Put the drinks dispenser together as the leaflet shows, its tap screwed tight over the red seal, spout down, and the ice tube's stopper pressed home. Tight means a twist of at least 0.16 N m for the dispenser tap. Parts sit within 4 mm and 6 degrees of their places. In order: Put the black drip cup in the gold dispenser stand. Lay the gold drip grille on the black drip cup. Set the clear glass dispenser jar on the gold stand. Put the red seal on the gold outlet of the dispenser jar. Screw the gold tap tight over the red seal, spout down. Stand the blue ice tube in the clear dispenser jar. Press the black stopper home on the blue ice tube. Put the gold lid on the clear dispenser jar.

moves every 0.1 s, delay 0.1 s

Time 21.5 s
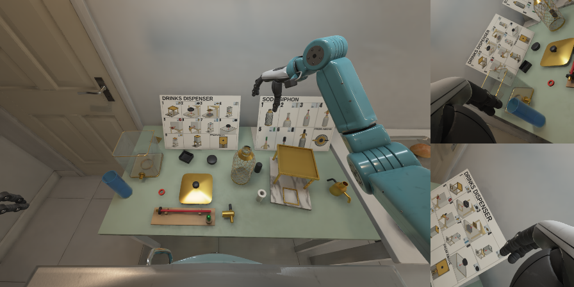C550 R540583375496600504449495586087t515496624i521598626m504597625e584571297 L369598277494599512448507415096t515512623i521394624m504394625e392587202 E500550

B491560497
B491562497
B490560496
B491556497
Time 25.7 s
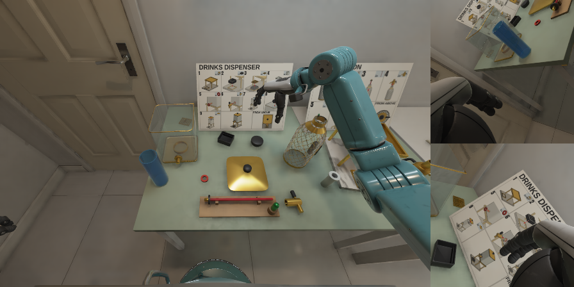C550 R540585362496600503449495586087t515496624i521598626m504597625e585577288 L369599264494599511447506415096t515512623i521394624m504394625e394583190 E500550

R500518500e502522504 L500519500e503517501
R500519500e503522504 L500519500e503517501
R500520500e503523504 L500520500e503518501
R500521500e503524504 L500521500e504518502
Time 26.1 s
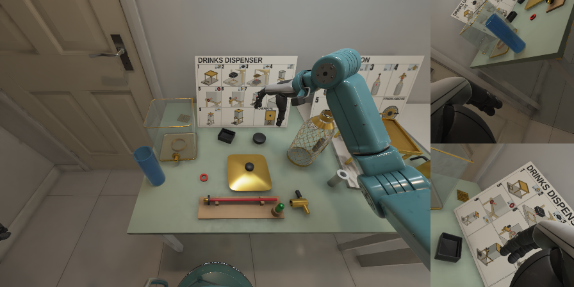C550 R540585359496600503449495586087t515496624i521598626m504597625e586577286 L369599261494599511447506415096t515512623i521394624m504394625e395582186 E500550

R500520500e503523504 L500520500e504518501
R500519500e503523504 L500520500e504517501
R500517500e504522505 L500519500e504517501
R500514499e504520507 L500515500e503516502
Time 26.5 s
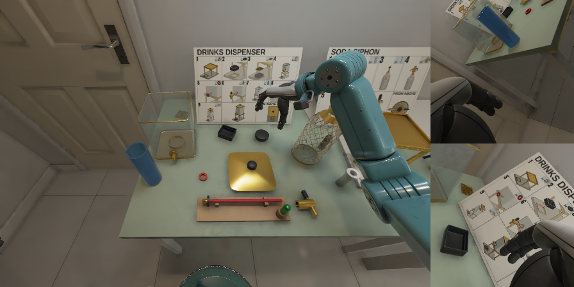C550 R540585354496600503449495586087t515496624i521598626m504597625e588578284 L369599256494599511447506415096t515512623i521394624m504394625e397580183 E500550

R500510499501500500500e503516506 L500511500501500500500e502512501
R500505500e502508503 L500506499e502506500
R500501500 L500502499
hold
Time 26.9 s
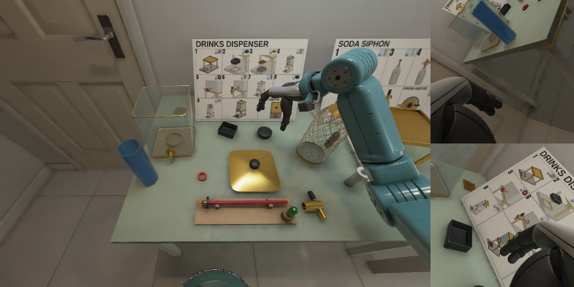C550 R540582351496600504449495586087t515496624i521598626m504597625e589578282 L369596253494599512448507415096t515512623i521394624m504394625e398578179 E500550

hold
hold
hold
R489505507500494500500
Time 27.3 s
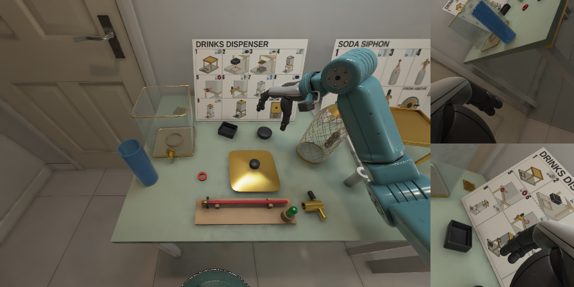C550 R540582351496600504449494586087t515496624i521598626m504597625e589578282 L369597253494599512448507415096t515512623i521394624m504394625e398578180 E500550

R477510515501487501500
R466514522501481501500
R460515526502478501500
R458516528502476502500
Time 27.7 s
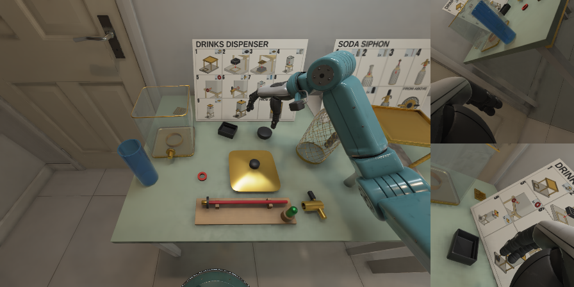C550 R532585357495600504435494576087t515496624i521598626m504597625e583577286 L369597253494599512448507415096t515512623i521394624m504394625e398578180 E500550

R459517527502477502500
R465514522502481501500
R474510516502486501500
R486505509502492501500
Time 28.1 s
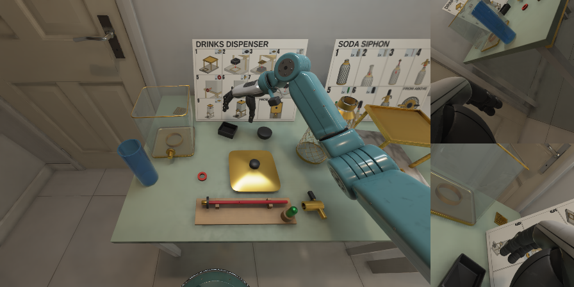C550 R515592368492600503414491551087t515496624i521598626m504597625e569571295 L369597253494599512448507415096t515512623i521394624m504394625e398578180 E500550

hold
hold
hold
R498508497
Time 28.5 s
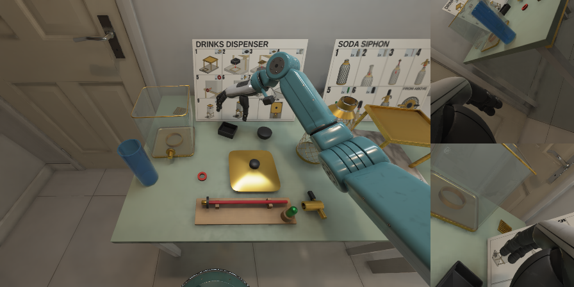C550 R511593370490599504411489544087t515496624i521598626m504597625e565568297 L369597253494599512447507415096t515512623i521394624m504394625e398578180 E500550

R496516493
R495522491
R495523491500501500500
R495523494
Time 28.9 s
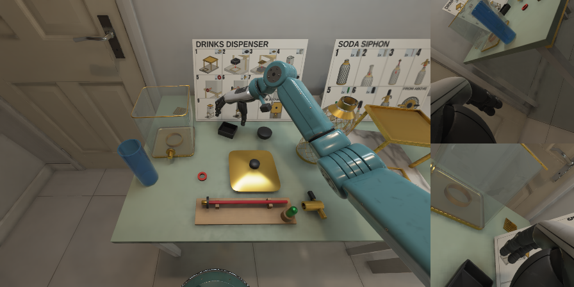C550 R510599368491599505411490545087t515496624i521598626m504597625e565573295 L369597253494599512448507415096t515512623i521394624m504394625e398578180 E500550

R497521497
R498517500
R499512500
R500506500
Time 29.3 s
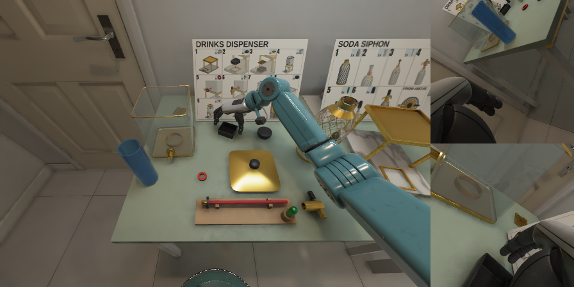C550 R508608366491599505411489545087t515496624i521598626m504597625e565577292 L369597253494599512448507415096t515512623i521394624m504394625e398578180 E500550

hold
hold
Rt500503500i500498500m500497500
Rt500505500i500496500m500495500
Rt500505500m500495500
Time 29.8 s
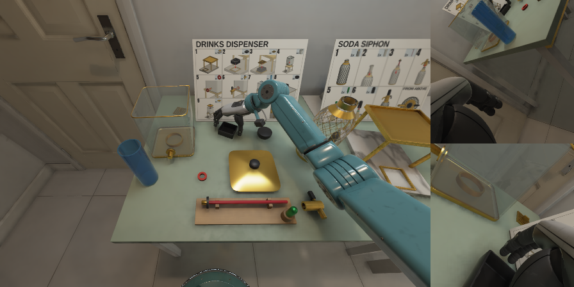C550 R508609366490599505411489545084t515498624i521596626m504596625e564577292 L369597253494599512448507415096t515512623i521394624m504394625e398578180 E500550

Rt500505500i500496500m500495500
Rt500504500i500496500m500495500
Rt500504500m500495500
Rt500504500i500496500m500495500
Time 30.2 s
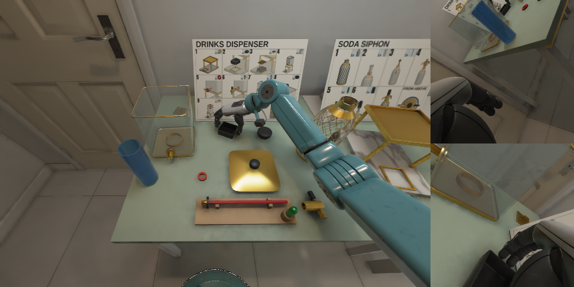C550 R508609366490599505411489545072t515503624i521591626m504589625e564577292 L369597253494599512448507415096t515512623i521394624m504394625e398578180 E500550

Rt500504500m500495500
Rt500504500i500496500m500495500
Rt500504500i500496500m500495500
Rt500499500m499500500
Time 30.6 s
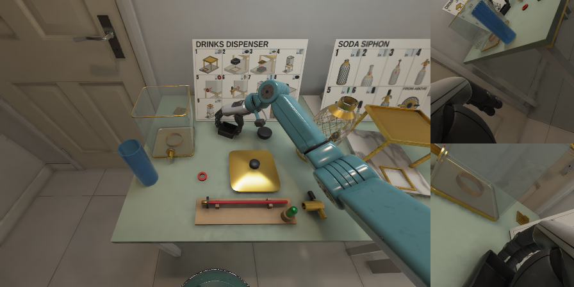C550 R508609366490599505411489545063t515507624i521587626m504584625e564577292 L369597253494599512448507415096t515512623i521394624m504394625e398578180 E500550

R500498500i500496500m500501500
R500496500i500496500
R500490500i500496500
R499485500t500504500i500499500m500498500
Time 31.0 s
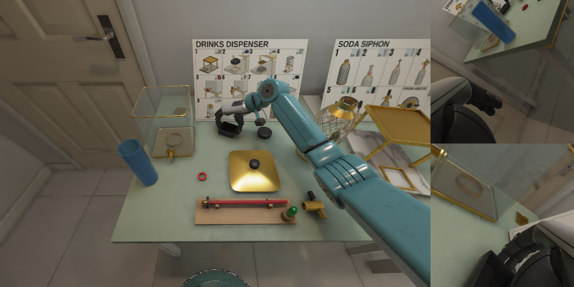C550 R508608366491599505411490545063t515505624i521583626m504585626e564577292 L369597253494599512448507415096t515512623i521394624m504394625e398578180 E500550

R499479501t500511500i500497500m500496500
R499475501t501517499i500493499m500495499
R499477500t501517499i500491499m500495499
R500483499t501517499i500489499m500493499
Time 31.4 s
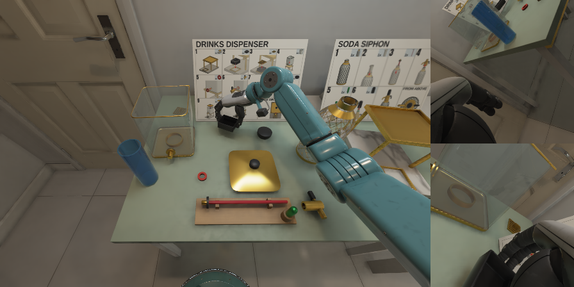C550 R508599366490599505411489545060t515508624i521583625m504583625e565574294 L369597253494599512448507415096t515512623i521394624m504394625e398578180 E500550

R500491500
hold
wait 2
Li499500500m500507500
Li497500500m500533494
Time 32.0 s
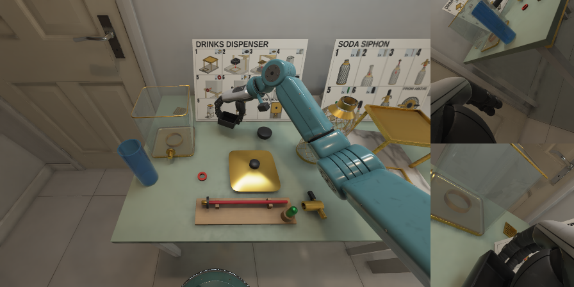C550 R508595366490599505412489545059t515508625i521582625m504583625e565572295 L369597253494599512448507415096t515512623i521394624m504394625e398578180 E500550

Li495500500m501555473
Lm502549457
Li497500500m502526462
Lm501508479
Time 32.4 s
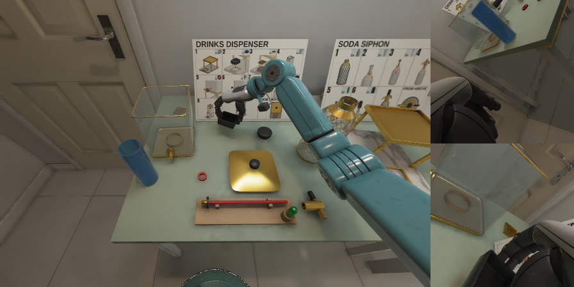C550 R508595366490599505411489545059t515508625i521582625m504583625e565572295 L369597253494599512448507415074t515512623i517396624m505449599e398578180 E500550

Lm500503492
Lm500500495
R501499498
R507495490
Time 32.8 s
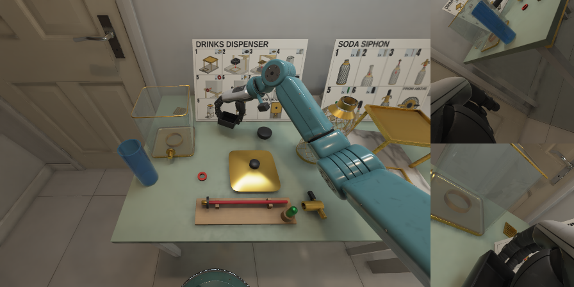C550 R508595366490599505411489545059t515508625i521582625m504583625e565572295 L369597253494599512448507415071t515512623i515395624m506457577e398578180 E500550

R513490481
R519484471
R523480464
R525479461
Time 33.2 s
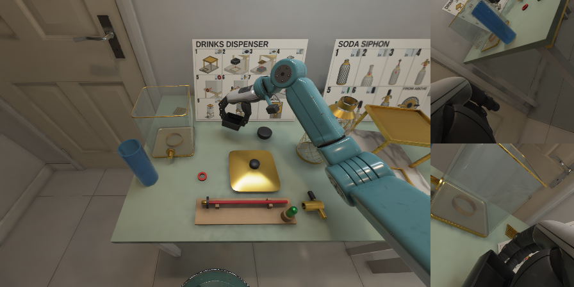C550 R513591359491599505412489545059t515508625i521582625m504583625e572576292 L369597253494599512448507415071t515512623i515395624m506456575e398578180 E500550

R526480462
R526480462
R526480462
R526480462
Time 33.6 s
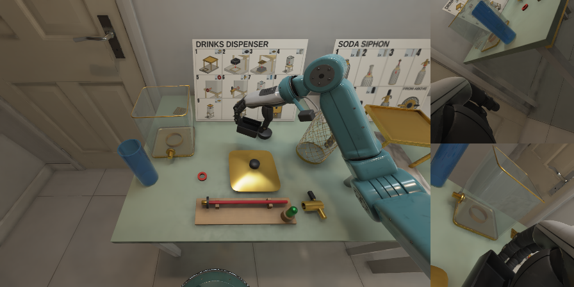C550 R523582342490599506412489546059t515508625i521582625m504583625e584579284 L369597253494599512447507415071t515512623i515395624m506456575e398578180 E500550

R525481463
R520485469
R514489477
R507494488
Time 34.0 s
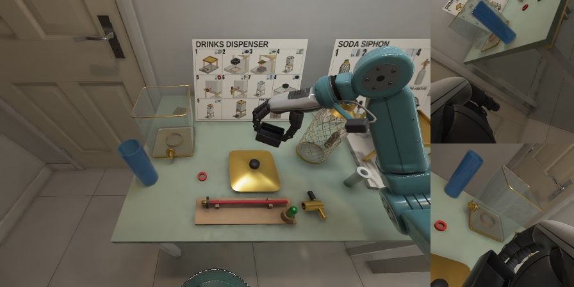C550 R533575327490599506412489545059t515508625i521582625m504583625e595578278 L369597253494599512448507415071t515512623i515395624m506456575e398578180 E500550

hold
R500499500
hold
hold
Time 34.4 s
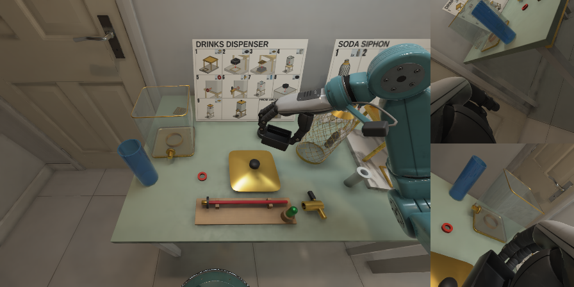C550 R535573324490599505412489545059t515508625i521582625m504583625e597578276 L369597253494599512448507415071t515512623i515395624m506456575e398578180 E500550

B499504495
B498512487
B496521479
R499500500500500499500 B494530471
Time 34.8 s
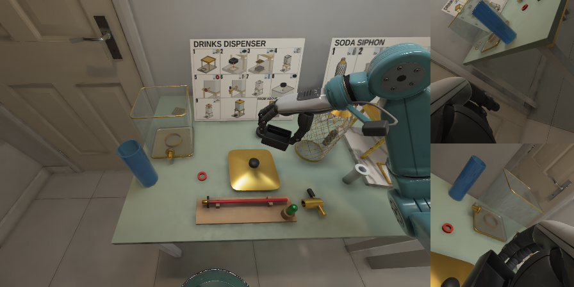C550 R535573324490599505411489545059t515508625i521582625m504583625e597578278 L369596253494599512448507415071t515512623i515395624m506456575e399578179 E500550

B493538462
B493545455
B492551449
B491556444
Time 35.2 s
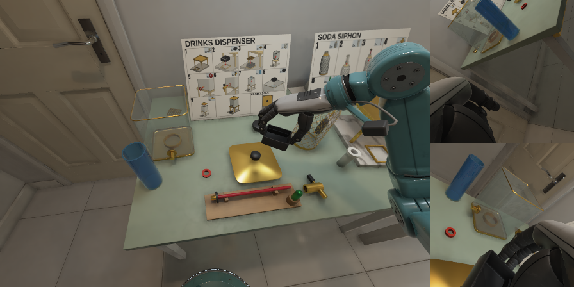C550 R535573324491599505411490545059t515508625i521582625m504583625e598578279 L369597253494599512448507415071t515512623i515395624m506456575e401578178 E500550

B491560439
B491563436
B491565434
B491567433
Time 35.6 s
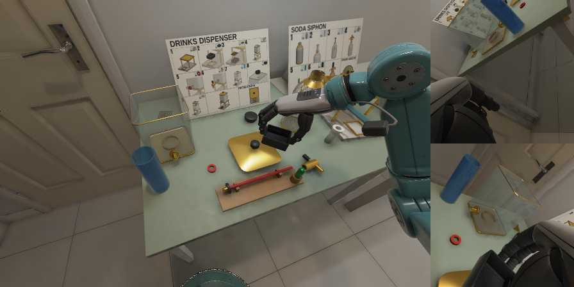C550 R535573324491599505411490545059t515508625i521582625m504583625e598578280 L369597253494599511447507415071t515512623i515395624m506456575e402578178 E500550

B490567433
B490565434
B491562437
B492559440
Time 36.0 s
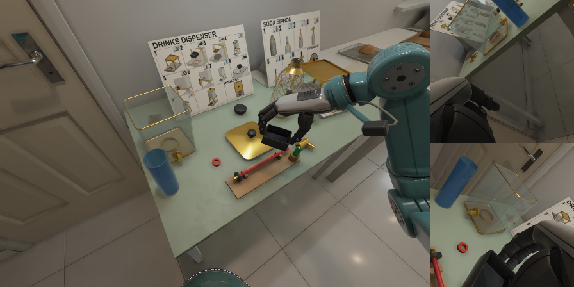C550 R535573324491599505411490545059t515508625i521582625m504583625e598578280 L369597253494599512447507415071t515512623i515395624m506456575e402578178 E500550

B492554445
B492548451
B493542457
B494535464
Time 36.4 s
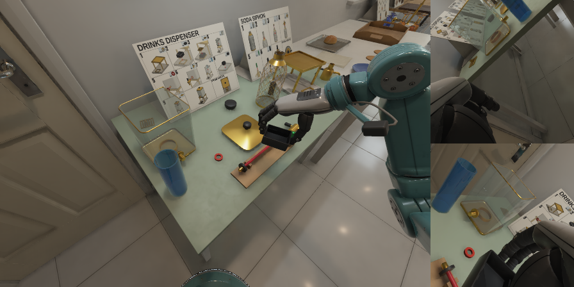C550 R535573324491599505411490545059t515508625i521582625m504583625e598578279 L369597253494599512447507415071t515512623i515395624m506456575e400578179 E500550

B495527473
B496518481
B498510490
hold
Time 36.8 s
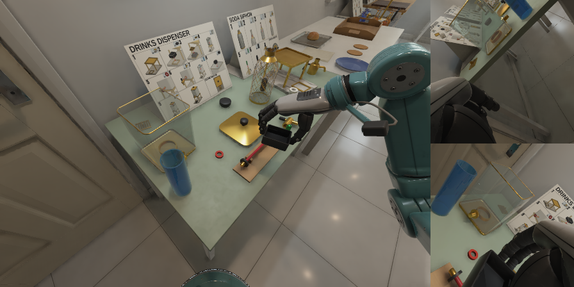C550 R535573324491600505411490545059t515508625i521582625m504583625e597578277 L369597253494599512447507415071t515512623i515395624m506456575e399578179 E500550

hold
hold
hold
hold
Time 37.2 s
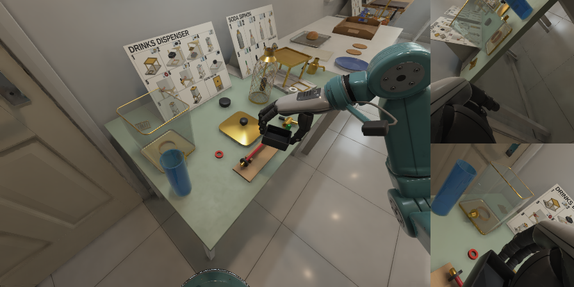C550 R535573324491600505411490545059t515508625i521582625m504583625e596578277 L369597253494599512448507415071t515512623i515395624m506456575e398578180 E500550

L505500514500502500500t500498501i500501501
L511499529501503501500i500504502
L515499542501504501500t500495501
L518500548501506501500t500491502i500507502m500500498
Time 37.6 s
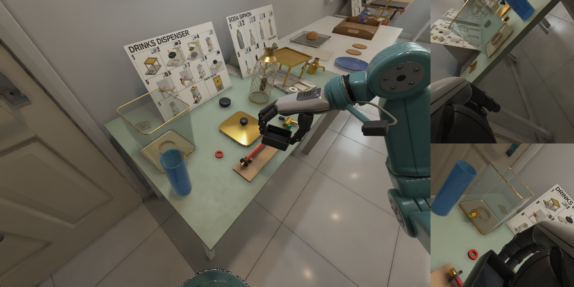C550 R535573324491600505411490545059t515508625i521582625m504583625e597578277 L372596261493599512445507417068t515511623i515398625m506456575e395579182 E500550

L519500552501506501500t500497501i500503501m500500499
L520499553502506501500t500496500i500505500
L521499553502506501500i500502499
L521500552502506501500t500496499i500502499
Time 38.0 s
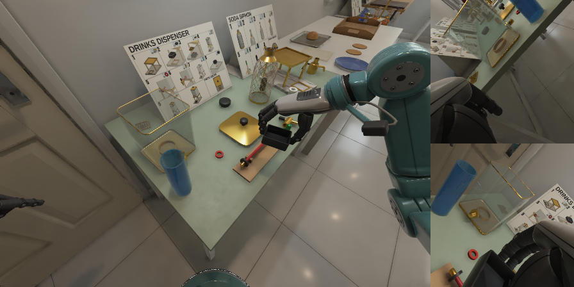C550 R535573324491600505411490545059t515508625i521582625m504583625e597578277 L381596283493599514437507422058t515504625i515405626m506456574e383578195 E500550

L521500553502506501500i500503500
L522500554502506501500t500496500i500505500
L522499555502507500500t500495500i500505500
L520499553502506500500t500495500i500504500
